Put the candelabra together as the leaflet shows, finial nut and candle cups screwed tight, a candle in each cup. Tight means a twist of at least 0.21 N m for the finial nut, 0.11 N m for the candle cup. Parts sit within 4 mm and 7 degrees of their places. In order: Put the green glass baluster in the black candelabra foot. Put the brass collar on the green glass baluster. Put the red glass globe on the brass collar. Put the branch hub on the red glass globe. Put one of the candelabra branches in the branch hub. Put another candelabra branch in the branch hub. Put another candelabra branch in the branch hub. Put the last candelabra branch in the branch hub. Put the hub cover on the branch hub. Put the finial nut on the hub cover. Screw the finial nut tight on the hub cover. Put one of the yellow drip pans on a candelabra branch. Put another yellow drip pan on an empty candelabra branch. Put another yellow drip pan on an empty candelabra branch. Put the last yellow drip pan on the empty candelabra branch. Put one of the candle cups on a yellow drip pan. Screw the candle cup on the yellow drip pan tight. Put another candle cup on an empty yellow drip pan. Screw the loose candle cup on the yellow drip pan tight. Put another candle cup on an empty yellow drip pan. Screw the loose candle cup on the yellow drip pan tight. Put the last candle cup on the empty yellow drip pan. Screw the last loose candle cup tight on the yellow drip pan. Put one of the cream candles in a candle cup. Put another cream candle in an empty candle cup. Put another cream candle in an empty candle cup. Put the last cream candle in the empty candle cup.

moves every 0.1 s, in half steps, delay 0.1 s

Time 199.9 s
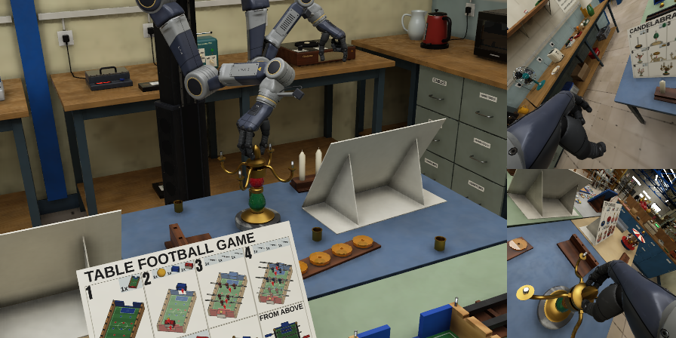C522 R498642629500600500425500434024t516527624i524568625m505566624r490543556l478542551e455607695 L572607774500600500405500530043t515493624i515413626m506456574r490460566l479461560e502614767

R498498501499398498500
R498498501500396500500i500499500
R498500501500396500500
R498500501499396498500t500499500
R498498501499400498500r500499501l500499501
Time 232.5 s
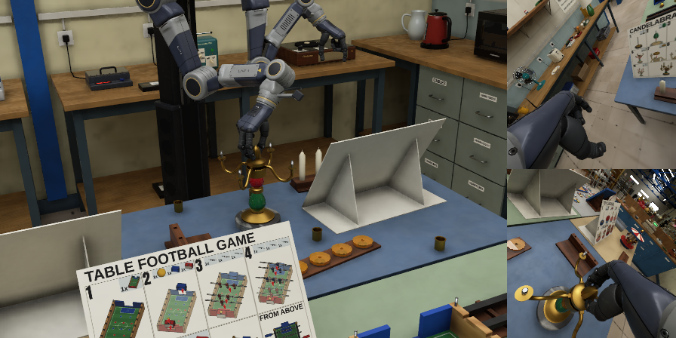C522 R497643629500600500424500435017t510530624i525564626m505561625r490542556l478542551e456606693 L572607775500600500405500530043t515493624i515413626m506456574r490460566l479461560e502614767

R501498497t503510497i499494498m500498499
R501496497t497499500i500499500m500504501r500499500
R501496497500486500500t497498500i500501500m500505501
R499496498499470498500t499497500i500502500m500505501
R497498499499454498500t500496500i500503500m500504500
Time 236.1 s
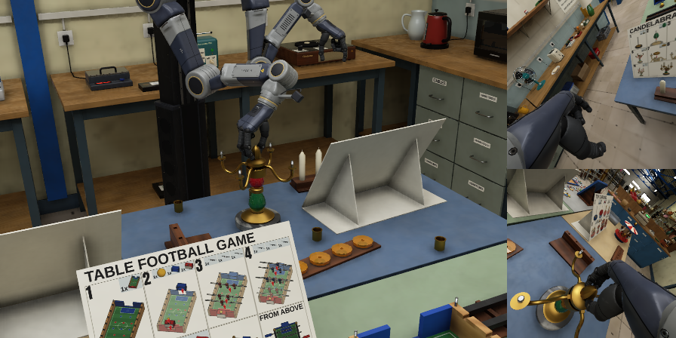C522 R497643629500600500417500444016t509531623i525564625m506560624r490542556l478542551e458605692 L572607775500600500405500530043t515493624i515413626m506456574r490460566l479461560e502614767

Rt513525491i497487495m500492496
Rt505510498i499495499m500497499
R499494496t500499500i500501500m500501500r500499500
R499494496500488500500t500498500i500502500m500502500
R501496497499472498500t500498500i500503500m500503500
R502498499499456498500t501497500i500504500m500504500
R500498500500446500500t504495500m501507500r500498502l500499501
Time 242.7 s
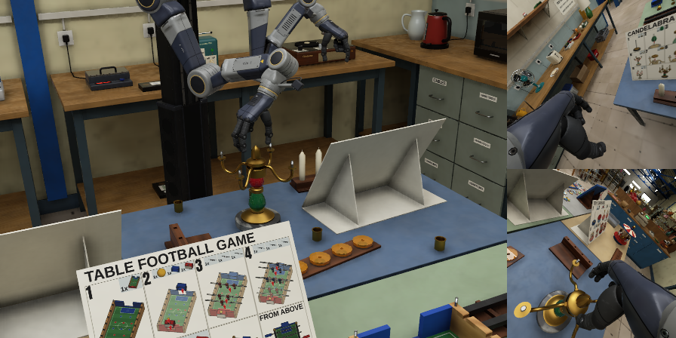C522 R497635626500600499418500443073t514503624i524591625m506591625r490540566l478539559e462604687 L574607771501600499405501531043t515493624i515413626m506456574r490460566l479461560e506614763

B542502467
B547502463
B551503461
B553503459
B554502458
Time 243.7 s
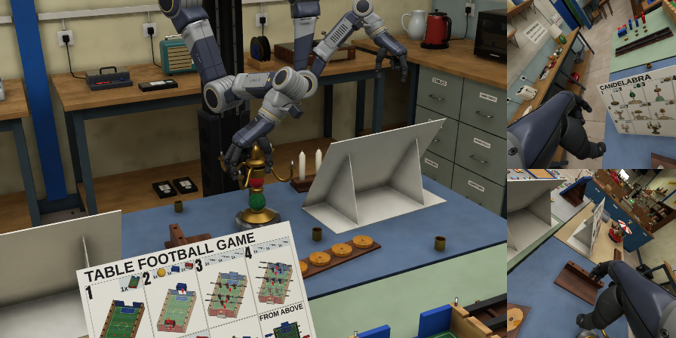C522 R494635576500600500405500469073t514503624i524591625m506591625r490540566l478539559e476604647 L608607692500600500418500557043t515493624i515413626m506456574r490460566l479461560e539614707

B531502475
B524501481
B516501488
B507501495
hold
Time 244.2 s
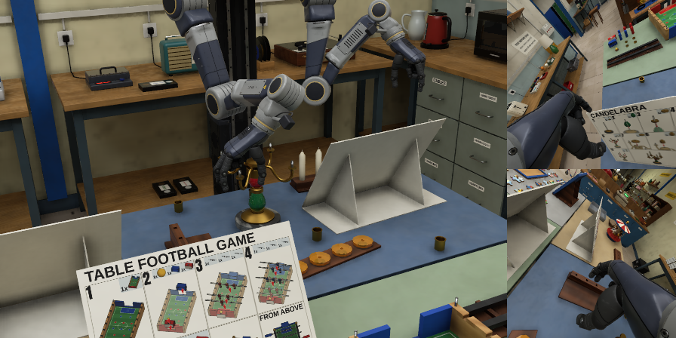C522 R489635561500600500403500478073t514503624i524591625m506591625r490540566l478539559e477604634 L613607668500600500423500564043t515493624i515413626m506456574r490460566l479461560e546614689

hold
hold
hold
hold
R506498498500490500500 L499500498
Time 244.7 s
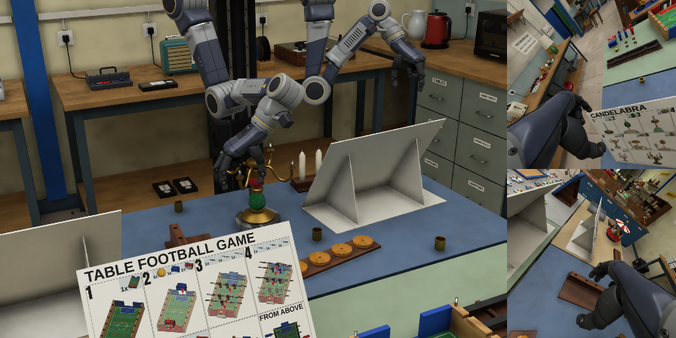C522 R489635562500600499403500478073t514503624i524591625m506591625r490540566l478539559e478604634 L613607669500600499423501564043t515493624i515413626m506456574r490460566l479461560e546614688

R513492501500478500500
R521492505500470500500
R526496505500466500500
R529504504500464500500
R532510498499464498500
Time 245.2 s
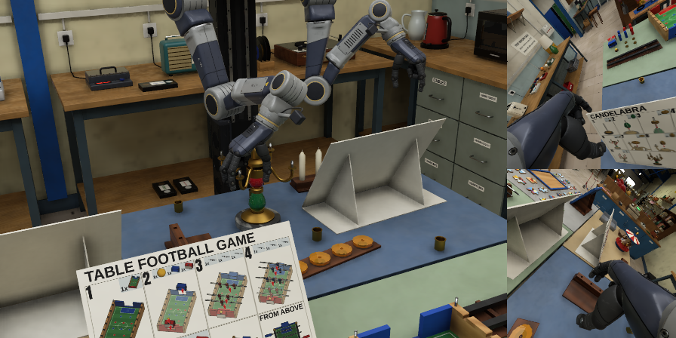C522 R494634562500600500409500458073t514503624i524591625m506591625r490540566l478539559e476606636 L613607668500600499423500564043t515493624i515413626m506456574r490460566l479461560e546614688

R533514498499464498500
R534518500500464500500
R535522501500464500500
R535528501500464500500
R534534500499464498500
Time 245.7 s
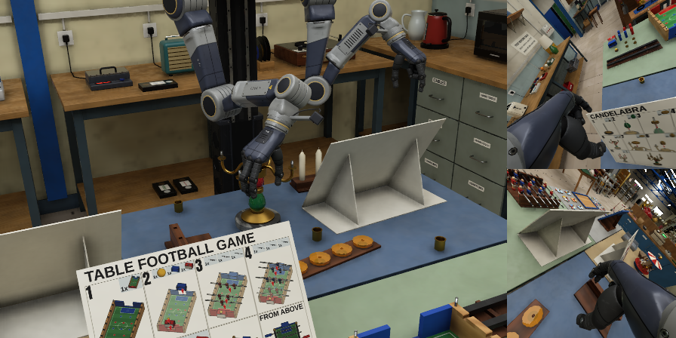C522 R504639561500600500429500430073t514503624i524591625m506591625r490540566l478539559e474608639 L613607668500600500423500564043t515493624i515413626m506456574r490460566l479461560e546614688

R532540500499464498500
R532552500500464500500
R532560500500464500500
R532574500499466498500
R530584499499466498500
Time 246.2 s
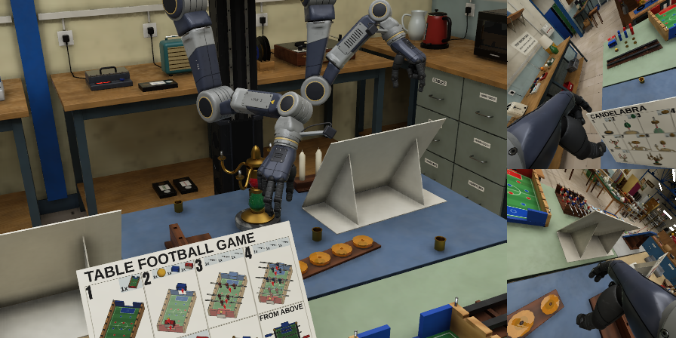C522 R514652561499600500457500410073t514503624i524591625m506591625r490540566l478539559e471610642 L613607668500600499423500564043t515493624i515413626m506456574r490460566l479461560e546614688

R524588501500470500500
R516586502499476498500t501500500
R510576503499482498500
R505564502499488498500
R503550501499492498500
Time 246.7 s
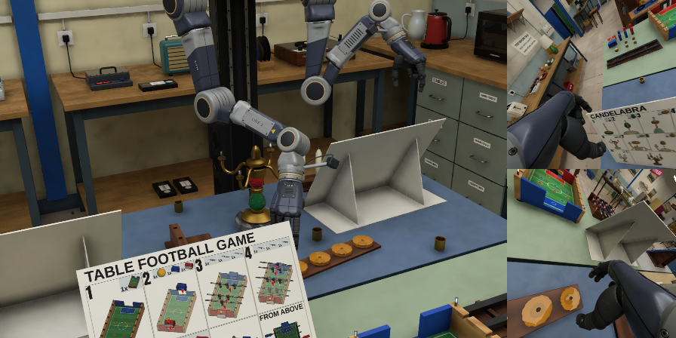C522 R520675561499600501482501402073t515503624i524591625m506591625r490540566l478539559e469610642 L613607668500600499423500564043t515493624i515413626m506456574r490460566l479461560e546614688

R501536502
R498518501500498500500
hold
hold
hold
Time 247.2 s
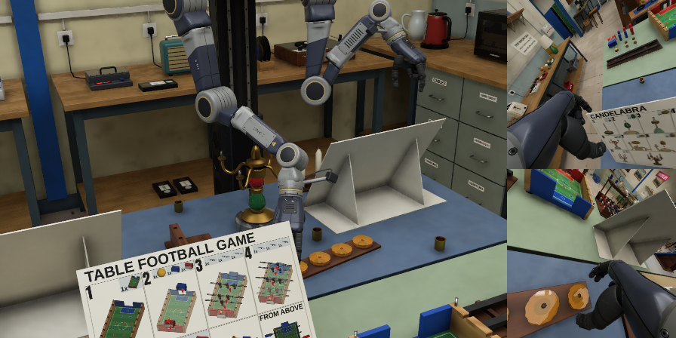C522 R521683561500600501486501401073t515503624i524591625m506591625r490540566l478539559e470609641 L613607668500600499423500564043t515493624i515413626m506456574r490460566l479461560e546614688

R500516500497500499500
R502532499
R502536499498500501500
R502530499
R501526502497500499500
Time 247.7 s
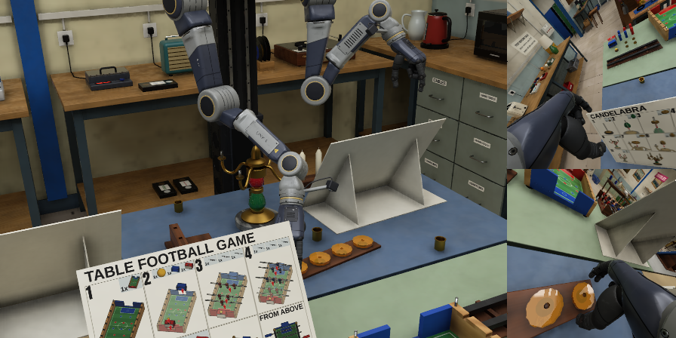C522 R521689561500600500486500401073t515503624i524591625m506591625r490540566l478539559e472608639 L613607668500600499423500564043t515493624i515413626m506456574r490460566l479461560e546614688

R499520503
hold
hold
R496500501
hold
Rt500506500i500495500m500496500
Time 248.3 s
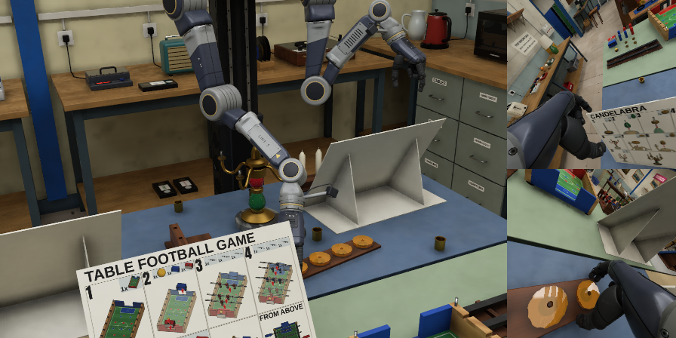C522 R521694561500600499486499401073t515503624i524591625m506591625r490540566l478539559e474607637 L613607668500600499423500564043t515493624i515413626m506456574r490460566l479461560e546614688

Rt500514500i500487500m500488500
Rt500502500i500487500
R498500501i500488500m500488500
Rt500506500i500499500m500499500
Rt501516499i499497499m500498499r500500497l501500498
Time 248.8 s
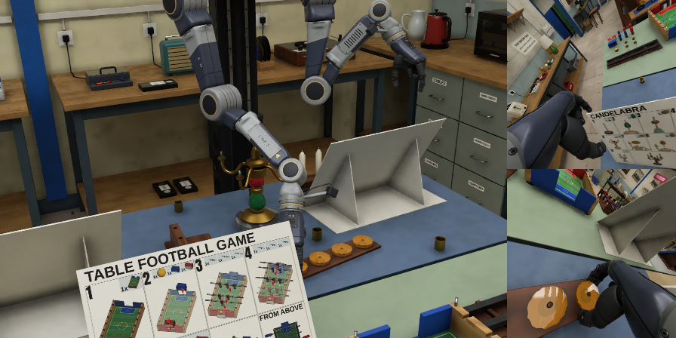C522 R521693560500600499486499401054t515508624i524577625m506577625r490540566l478539559e474607637 L613607668500600499423500564043t515493624i515413626m506456574r490460566l479461560e546614688

Rt501524498i499493499m500495498
Rt502522497i499491499m500493498r500500497l501500497
Rt501522497i499487499m500490498r500500497
Rt501522496i499487498r500500497l500500498
Ri499487498m500489498r500500497l500500498
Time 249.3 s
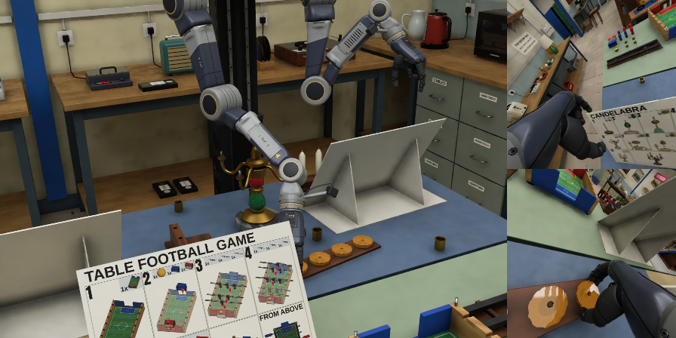C522 R521693561500600499486499401049t515514624i524578625m506578625r490540562l479539556e474607637 L613607668500600499423500564043t515493624i515413626m506456574r490460566l479461560e546614688

Rm500490498r500500497l500500498
hold
Rt502523496r500501497l500501498
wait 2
Rr499501499l500501498
hold
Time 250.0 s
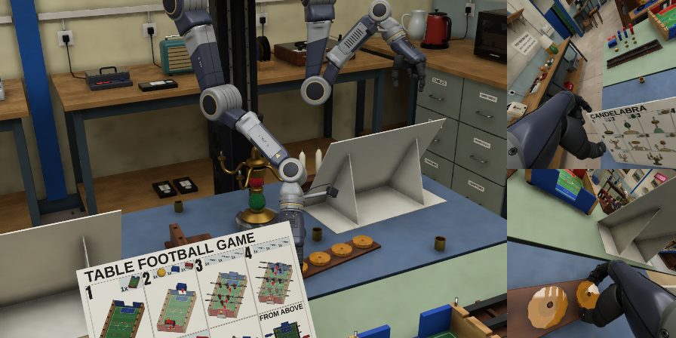C522 R521693561500600499486499401049t515514624i524577625m506577625r490541557l479541552e474607637 L613607668500600499423500564043t515493624i515413626m506456574r490460566l479461560e546614688

R498494501
R498472501r500502499
R500444500
R497420503500498500500
R494402507500496500500
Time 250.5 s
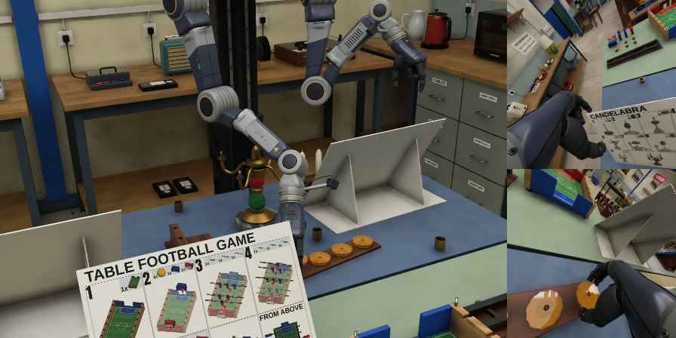C522 R521688560500600499486499401048t515514624i524577625m506577625r490543556l478541551e472609640 L613607668500600500423500564043t515493624i515413626m506456574r490460566l479461560e546614688

R490394513500494500500
R487392516501492502500
R481394522501492502500
R477396528500490500500
R470400538502486499500
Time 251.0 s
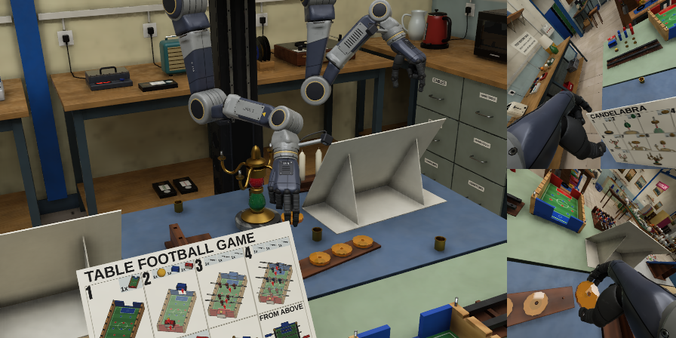C522 R518657565500600498493498400048t515514624i524577625m506577625r490543556l478541551e464612647 L613607668500600500423500564043t515493624i515413626m506456574r490460566l479461560e546614688

R462406547503484501500
R453414555501482502500
R449424563500480500500
R443436569502478499500
R439450575503476501500
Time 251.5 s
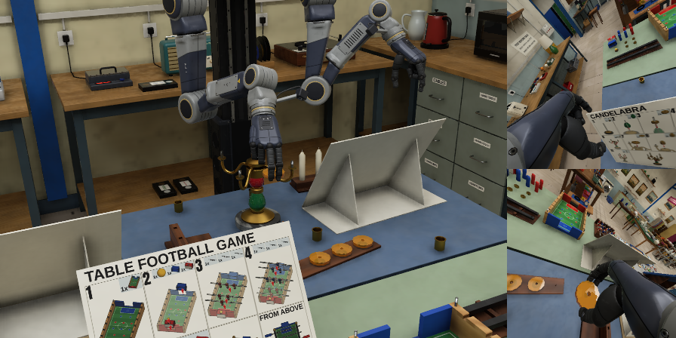C522 R507633579501600498510498400048t515514624i524577625m506577625r490543556l478541551e456615657 L613607668500600499423500564043t515493624i515413626m506456574r490460566l479461560e546614688

R437468576503476501500
R439484575503476501500
R447500568501478502500
R457512555500480500500
R470522539502484499500
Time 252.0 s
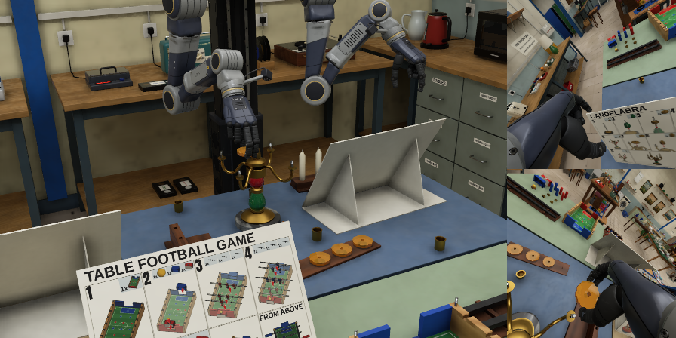C522 R491628598500600499531499405048t515514624i524577625m506577625r490543556l478541551e442614676 L613607668500600499423500564043t515493624i515413626m506456574r490460566l479461560e546614688

R480524525502490499500
R490516513
R495504504500498500500
R498500501
hold
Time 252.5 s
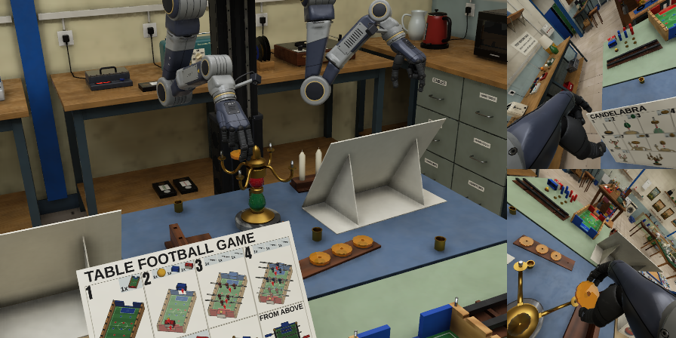C522 R487632603500600500538500407048t515514624i524577625m506577625r490543556l478541551e435610685 L613607668500600499423500564043t515493624i515413626m506456574r490460566l479461560e546614688

hold
hold
R495520504
R492538507
R493538505
R495528504
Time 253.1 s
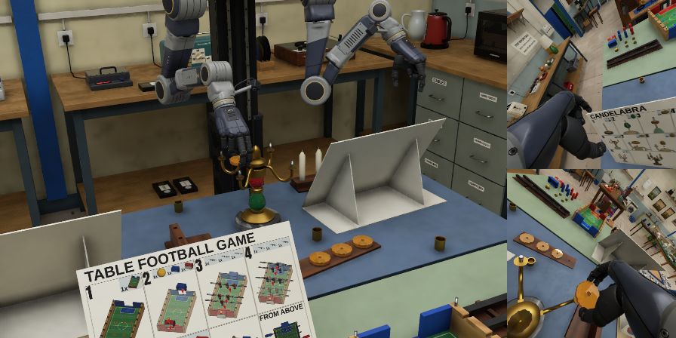C522 R487636603500600500538500407048t515514624i524577625m506577625r490543556l478541551e434609688 L613607668500600500423500564043t515493624i515413626m506456574r490460566l479461560e546614688

R497516503
hold
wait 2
R499500503
R499506503
R499510503
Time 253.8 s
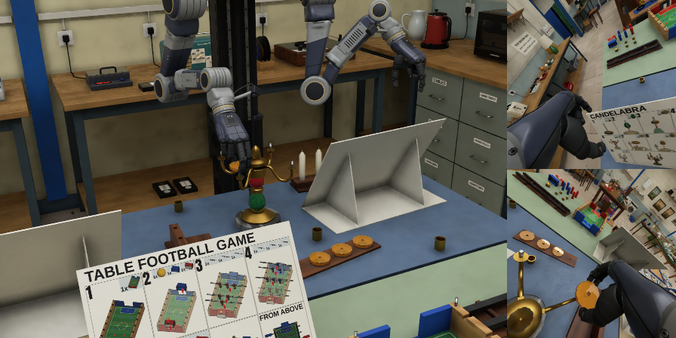C522 R486640603500600500538500407048t515514624i524577625m506577625r490543556l478541551e433608689 L613607668500600499423500564043t515493624i515413626m506456574r490460566l479461560e546614688

R499510503
R499512503
R499510503
R499510503
R499510503
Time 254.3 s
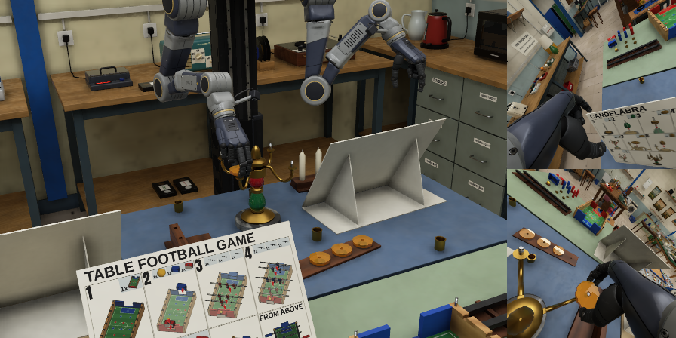C522 R486643603500600500538500407048t515514624i524577625m506577625r490543556l478541551e432608690 L613607668500600500423500564043t515493624i515413626m506456574r490460566l479461560e546614688

R499510503
R500510504
R500506504
hold
hold
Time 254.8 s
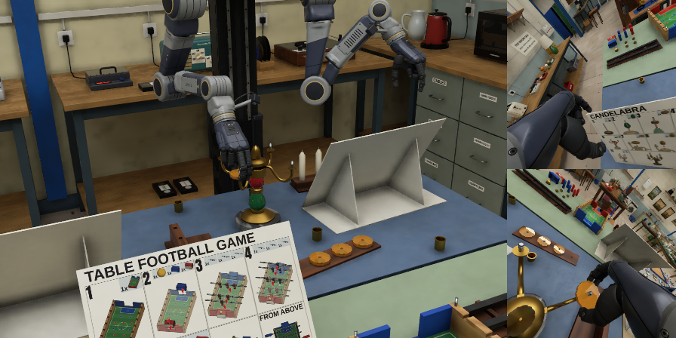C522 R486646603500600500538500407049t514514624i524577625m506577625r490543556l478541551e432607691 L613607668500600499423500564043t515493624i515413626m506456574r490460566l479461560e546614688

R499502503t502516498i499491499m500493499
Rt501505500i500497500m500498500
Rt500499500i500501500m500501500
Rt500498500i500502500m500502500
Rt500497500i500503500m500503500
Rt500496500i500505500m500505500
Rt500490500i500511500m500512500r500500503l501498503
Rt501492500m500510500r500498506l500498505
Rt501495500i499506500r500496505l500499504
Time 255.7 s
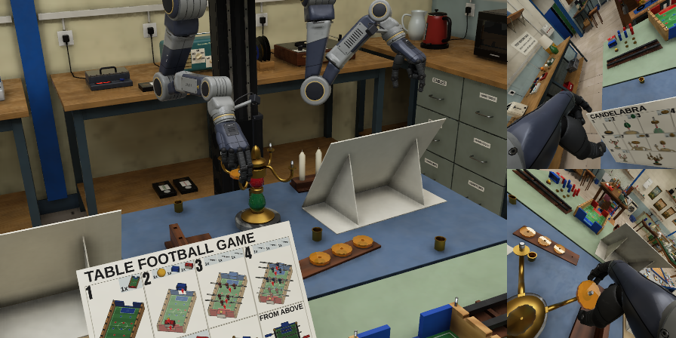C522 R486646603500600500538500407059t514509624i524583626m506583625r490543556l478541551e432607691 L613607668500600500423500564043t515493624i515413626m506456574r490460566l479461560e546614688

Rr500498505l500500502
R499492503r500501503l501500502
R499470503r500501503
R504450499500496500500r500500502l500500502
R524446484500486500500l500500502
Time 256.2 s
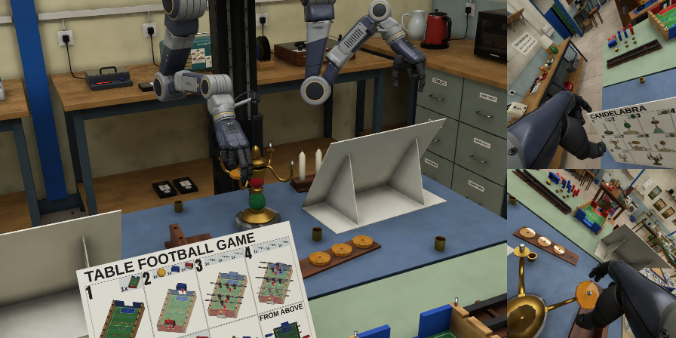C522 R486645604500600500538500407074t515502624i524591626m506591625r490541564l479539556e432607690 L613607668500600499423500564043t515493624i515413626m506456574r490460566l479461560e546614688

R548454468500474500500r500499501
R568472454500466500500l501500502
R582492447500464500500r500500501
R588510444500464500500
R586522445500464500500
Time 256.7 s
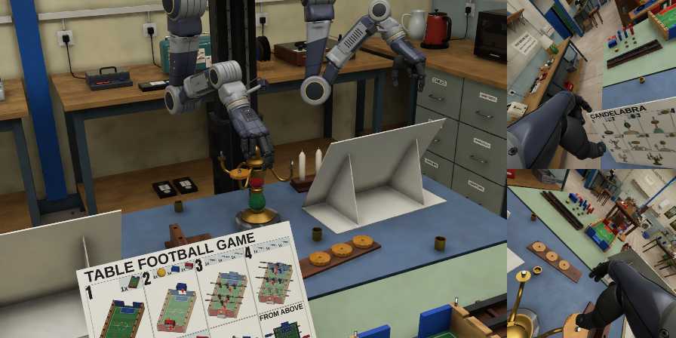C522 R501634594500600500559500419074t515502624i523591626m506591625r490540566l479539559e444614672 L613607668500600499423500564043t515493624i515413626m506456574r490460566l479461560e546614688

R581536449500466500500
R576550453499468498500
R569564458499472498500
R560574462497474499500
R552586467497476499500
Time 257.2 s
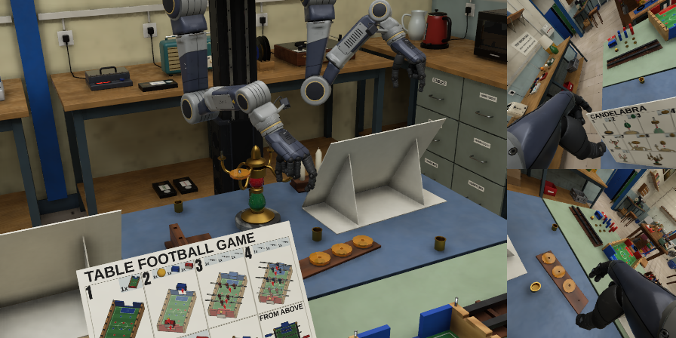C522 R522644581499600501580501440074t515502624i523591626m506591625r490540566l479539560e458614653 L613607668500600499423500564043t515493624i515413626m506456574r490460566l479461560e546614688

R541594473499480498500
R531594479499484498500
R522590485497488499500
R514580492497492499500
R507568497499494498500
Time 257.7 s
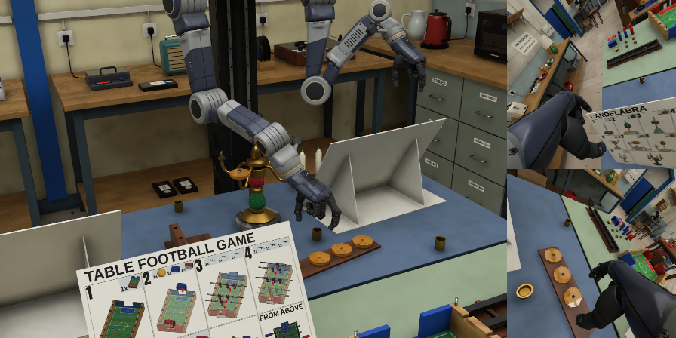C522 R535670572499600501591501458074t515502624i523591626m506591625r490540566l479539560e466611643 L613607668500600499423500564043t515493624i515413626m506456574r490460566l479461560e546614688

R502554499
R498540501497498499500
R498520501
R499506503
hold
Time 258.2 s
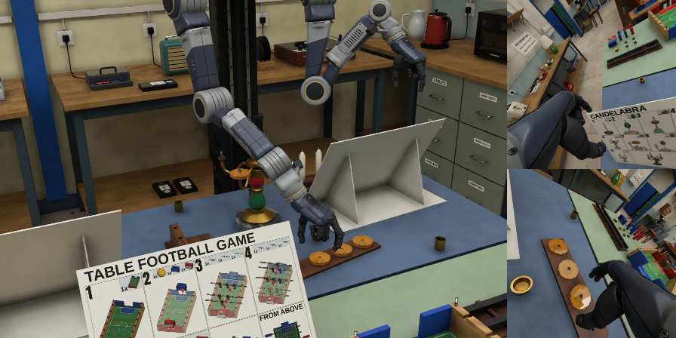C522 R537683571500600500592500461074t515502624i523591626m506591625r490540566l479539560e468609639 L613607668500600499423500564043t515493624i515413626m506456574r490460566l479461560e546614688

hold
R498516501
R499532498499500498500
R499536496
R499532496499500498500
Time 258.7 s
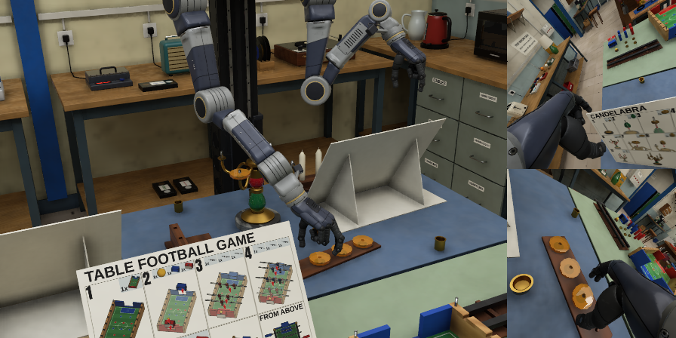C522 R537687571500600500592500461074t515502624i523591626m506591625r490540566l479539560e469608637 L613607668500600499423500564043t515493624i515413626m506456574r490460566l479461560e546614688

R498524501
R497518503
hold
R498500501
hold
